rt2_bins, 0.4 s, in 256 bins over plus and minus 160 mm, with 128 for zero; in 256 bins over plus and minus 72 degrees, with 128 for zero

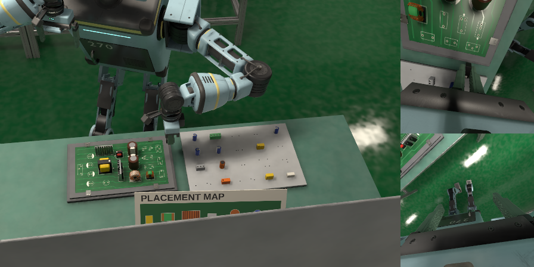R 269 -129 1149, 0 0 -100, 0 -100 0, 110. L 417 289 923, 0 0 -100, -94 -34 0, 11. Base. Camera 1500 529 2267, -64 -8 -76, -19 98 6

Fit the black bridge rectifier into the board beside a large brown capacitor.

0 128 128 128 128 128 128 0 140 73 116 128 128 128 254 128 128 128
